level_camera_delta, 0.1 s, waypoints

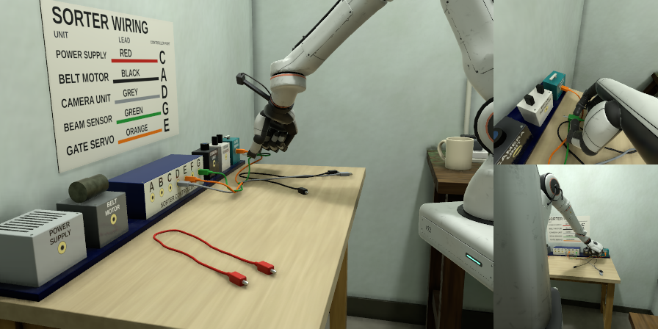R 12 253 1311, -41 91 10, 28 2 96, 0, tips 24 51 154, 27 79 157, 10 64 89, -15 61 79, -31 59 72. Base. Camera 303, -1 20 98, 100 3 0

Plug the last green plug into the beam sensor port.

R479510510502503500501t503519491i503481488m500499500r500500500l501499500 B501500500
